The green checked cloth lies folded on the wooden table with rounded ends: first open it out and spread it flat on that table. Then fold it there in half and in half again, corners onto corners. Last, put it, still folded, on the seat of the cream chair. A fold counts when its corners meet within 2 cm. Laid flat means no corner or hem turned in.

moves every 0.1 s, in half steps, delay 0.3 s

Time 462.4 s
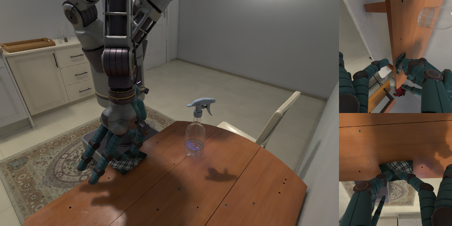C532 R460628386501600501433501425021t500474732i537662709m500524735r463664707e451456456 L461626423537562431544423454046t500538732i537336706m500464734r463336706e496486497

hold
R500502503500500500500t500499500
hold
R499502501
R500502500m500501500
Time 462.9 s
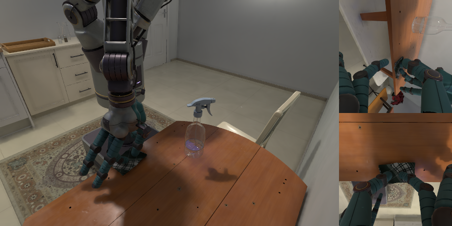C532 R460631386501600501434502425021t500474732i537662709m500523734r463664707e452458455 L462627425546557432539418459045t500538732i537336706m500465734r463336706e488491493

R503502500500502500500
R509502497500506500500 L499502501
R513502493499514501500
R516502490499520501500
R519502490500528500500
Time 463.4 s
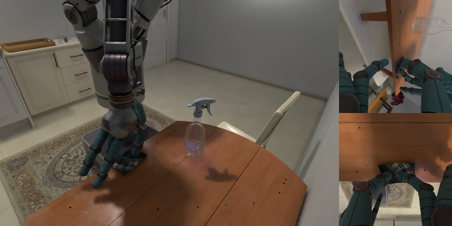C532 R460631385501600501433502426022t500474732i537662709m500524734r463664707e452459455 L462627425546557432539418459045t500538732i537336706m500465734r463336706e488491493

R517502489499534499500 L500500503
R516502490497542500500m500501501 L500500503
R513502493497550500500
R514502495497556500500
R511502494500558500500
